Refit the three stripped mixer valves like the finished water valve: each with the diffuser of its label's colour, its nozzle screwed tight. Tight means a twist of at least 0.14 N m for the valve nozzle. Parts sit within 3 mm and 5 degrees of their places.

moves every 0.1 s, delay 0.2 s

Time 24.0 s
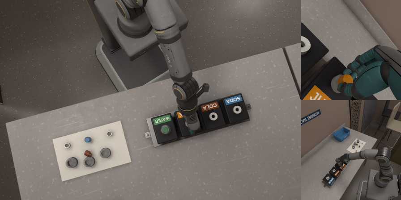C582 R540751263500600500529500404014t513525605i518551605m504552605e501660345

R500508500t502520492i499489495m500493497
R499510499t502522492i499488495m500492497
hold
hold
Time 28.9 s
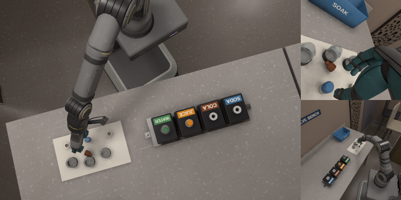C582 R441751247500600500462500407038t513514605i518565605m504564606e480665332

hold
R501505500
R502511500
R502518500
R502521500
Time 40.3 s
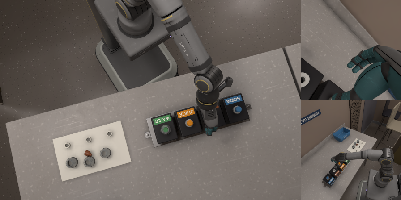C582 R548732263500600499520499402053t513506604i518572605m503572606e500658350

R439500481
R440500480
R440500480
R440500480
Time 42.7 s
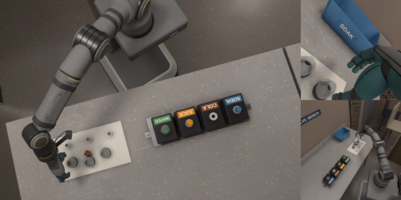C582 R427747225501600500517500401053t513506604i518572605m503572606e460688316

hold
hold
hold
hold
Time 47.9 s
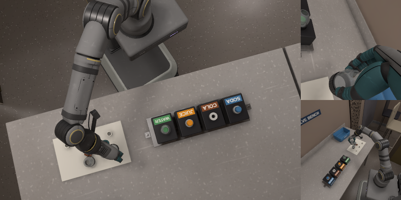C582 R473731240500600500581500442030t513517605i517559605m504560605e471671327

R550499516501480500500
R550499516500480499500
R549500516500480499500
R549500516500479500500
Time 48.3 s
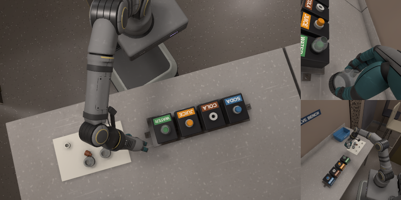C582 R492731246500600500594500466031t513517605i518559606m504560605e476668328

R550500515501479500500
R550500515500480500500
R550500515500480500500
R549500516500480500500
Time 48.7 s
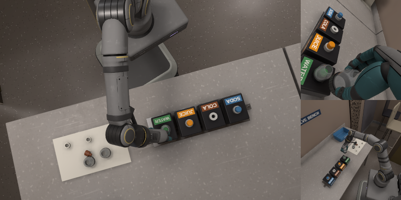C582 R511731252500600500600500492031t513517605i518559606m504560605e480668328

R549499516500479500500
R549500516501480499500
R549500516500480499500
R549500516500480500500
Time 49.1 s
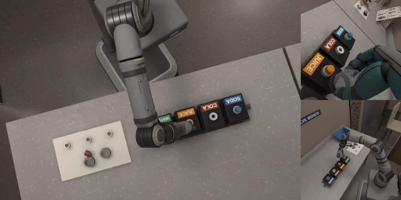C582 R530731258500600500598500519031t513517605i518559606m504560605e486670325

R550499515500479500500
R550499515500479500500
R550500516500480499500
R550500516500480499500t500513497i500493498
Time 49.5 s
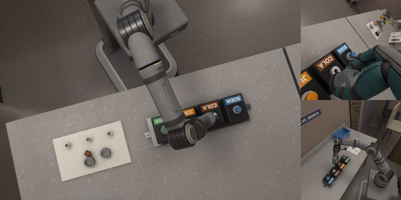C582 R549731264500600500589500545031t513517605i518559606m504560605e493675320

R551501516500481500500t501514497i500492498m500495498
R553503516500483500500t501515497
R549509516500488500500t501514497i499491498m500494498
R540517514500493499500
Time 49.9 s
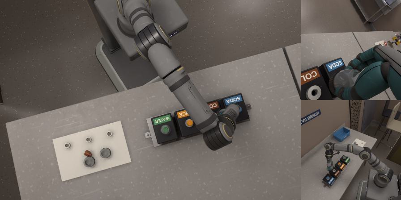C582 R568731270500600500574500567030t513517604i518559605m504560605e506684315

R527522509
R514522504t501512498i500493499m500495499
R505516501t501510498i500494499m500496499
R500508499
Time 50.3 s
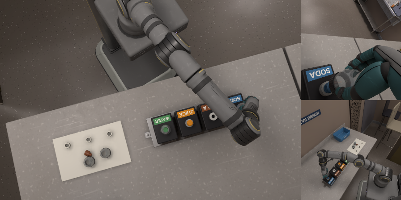C582 R584736276500600500566500575030t513517604i518559605m503560605e519697314

Rt500510498
hold
hold
hold
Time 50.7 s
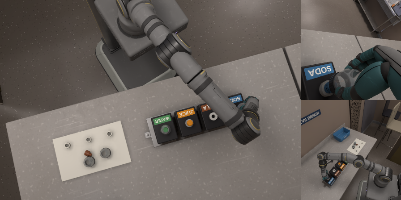C582 R585741276500600500566500575030t513517604i518559606m503560605e520698314

hold
R499499500
hold
R499499500500500501500
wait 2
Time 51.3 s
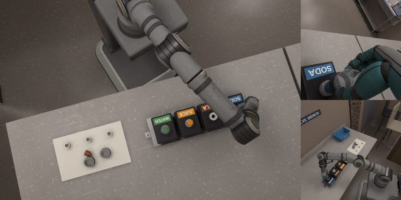C582 R585741276501600500566500575030t513517604i518559606m503560605e519697314

hold
R498504500
R498509500
R498512500
R498513500
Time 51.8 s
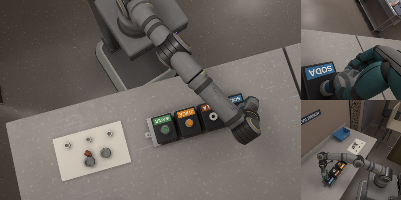C582 R585741276500600500566500575030t513517604i518559606m503560605e520698314

R499512500
R499511500
R499510500
R499508499
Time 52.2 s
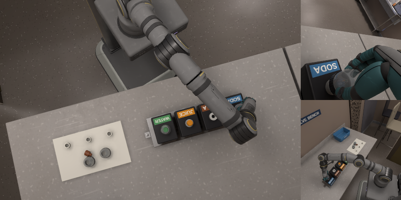C582 R585746276500600500566500575030t513517604i518559606m503560605e518697313

R500506499
R500505500
hold
R499501500
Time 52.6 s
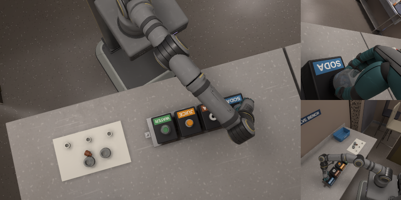C582 R585749276500600500566500575030t513517604i518559606m503560605e518698313

Rt501512498i499493498m501495499
Rt501513498i499492498
Rt501515497
R500501499500508500500t501517496i499490497m500494498
R500501499500522500500
R500501500500539500500
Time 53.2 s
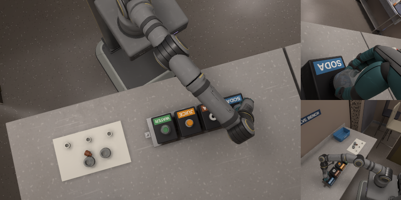C582 R585750276500600500566500575030t513517604i518559605m504560605e518698313

R500501500500552500500
R500501499499560500500
R500501499499563500500
R499502499500561500500
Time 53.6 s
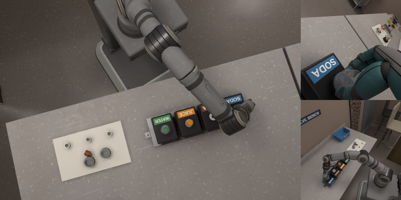C582 R585750276500600500591500540030t513517604i517558605m503560605e510683317

R498502498500558500500
R498502498500555500500
R498502498500553500500
R498502499500550500500
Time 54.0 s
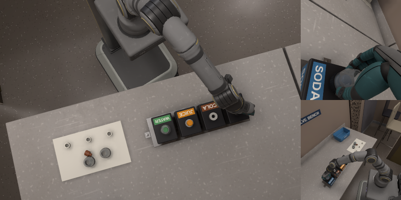C582 R585750276499600500593501463030t512518604i517560605m503561605e510669332

R498503498500552501500
R497502498500557502500
R497501498499562502500
R498500499498564502500
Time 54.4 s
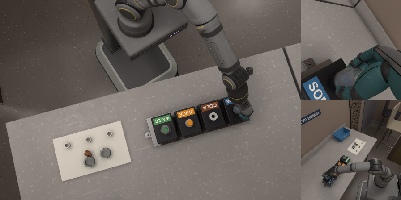C582 R585750276501600502549501413030t514518604i517560605m503561605e524668350

R498500499498564502500
R497501500499563502500t497516497m501494499
R497501500500558502500
R498501500500551502500t497516496i500490498m501495499
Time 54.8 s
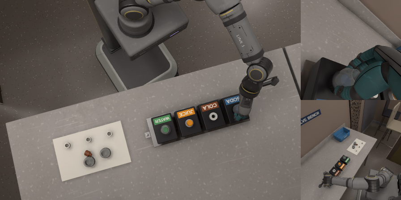C582 R585750275502600501470501405030t515517604i517559605m503560605e541684360

R498501502501536502500t499508498i500496499m500498499
R497501502501519501500t502501500i500501500m499500500
R498501502501498501500t503500500i500502500m499501500
R499501502500480501500t502500500i499503500m500502500
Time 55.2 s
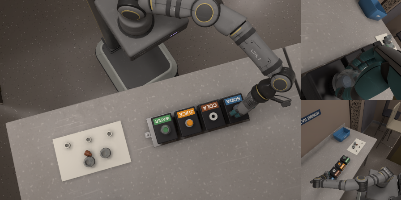C582 R585750275501600499418500443030t512516604i518558605m504559605e547701345

R500500502500462501500t500499500i500503500m500503500
R500500501500448500500t499498500i500504500m500504500e491457546
R500500501500440501500t498495500i500507500m500507500
R500500502500437501500t498495500m500506500
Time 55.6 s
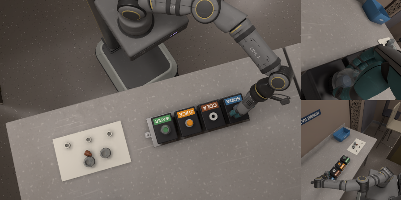C582 R585751275501600500429500429035t516514605i517561605m503561605e546696351

R500500502500436501500t498498500
R500501502500435500500i500502500m500502500
R500500501500439500500
R501498501500445499500
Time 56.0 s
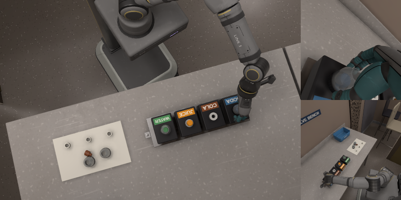C582 R585751275500600501500501400046t514509605i517567605m503568605e537678360

R501497500499450499500
R501497500499451499500
R501496500500450499500
R501496500501446499500
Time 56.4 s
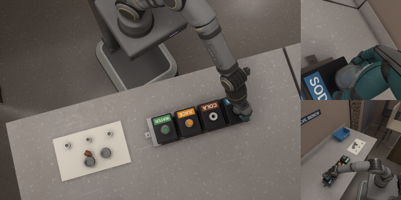C582 R584752276499600501567501426046t513510605i517568605m503568605e519667344

R501496500501441499500
R501497499501438498500
R500498499501436498500
R499499499501439499500t500505500i500495500m500495500
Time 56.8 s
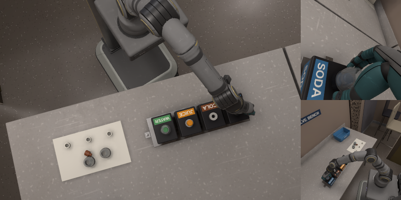C582 R585751276498600499599502484046t513510605i517568605m503568605e507672327

R498500499501445499500
R498500499501457500500t500505500i500495500m500495500
R498500500501475500500t500505500i500496500m500495500
Rt500505500i500496500m500495500
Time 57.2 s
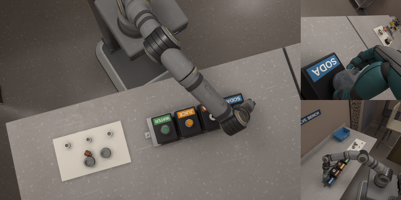C582 R585750276500600499581501558040t513513605i517565605m503565605e512690314

Rt500499500i500496500m500495500
R499500500i500496500m501500500
Rt500506499i500498500m500499500
Rt501514497i500496499m500497499
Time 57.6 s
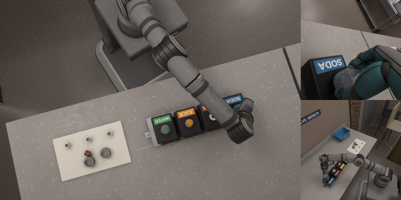C582 R585751276500600500567500575033t513514605i517560605m503560605e517698312

Rt501519496i500491498m500494498
Rt501517496
R500499500500506500500t500511498i500492498
R500499500500520500500
R500499500500537500500m500495499
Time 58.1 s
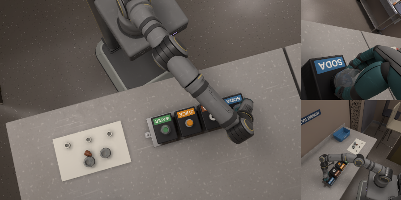C582 R585751276500600500567500575030t513517604i518560605m503560605e517698312

R500499500500551500500i500494499
R500500499500559500500t500513498i500493499e481447532
R500500499500562500500t501515497i499492498
R499500499499562500500t501516497i499491498m500494498
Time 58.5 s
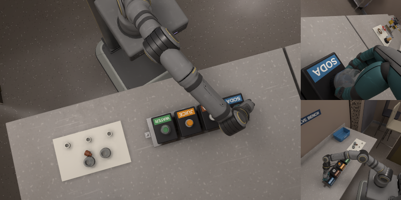C582 R585751276499600500591500542030t513516604i518559605m503560605e509685316

R499501499499559500500t502517496i499490498m500493498
R498501498499556500500
R498501498500552500500t502515497
R498501498500550500500
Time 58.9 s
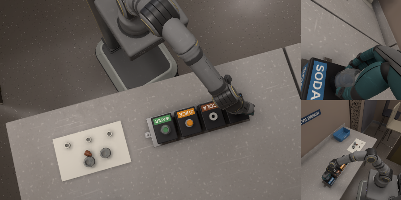C582 R585751276499600500593501464030t512518604i518560605m503560605e509669331

R498502498500551501500
R498501498499556502500
R498500498499561502500
R498499499498563502500t498515496i499488497
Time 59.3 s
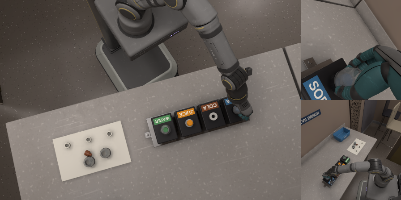C582 R585751276501600502550501413030t514518604i518560605m503560605e524668349

R497499499499563502500
R497500500499563502500
R497500500500559502500
R497500501500552502500t498518496i499491498m501495499
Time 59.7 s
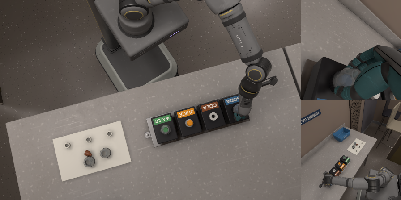C582 R585751275502600501472501404030t515517605i518559605m503559605e541683360

R497500501501537502500t499509498i500496499m500498499
R497500502501520502500t501500500i500501500m500499500
R498500502501500501500t501499500m500501500
R499500502501482501500t501499500i500502500m500502500
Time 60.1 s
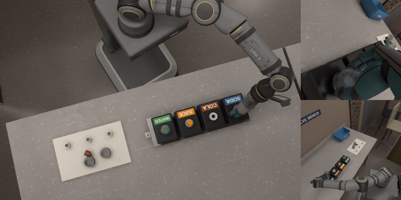C582 R585751275501600499418501443030t513516605i518558605m504559605e547700346

R499500501500464501500t500499500i500503500m500503500
R500500501500449501500t500498500i500503500m500503500
R500499501500440501500t499494500i500507500m500508500
R500500502500437501500t499496500
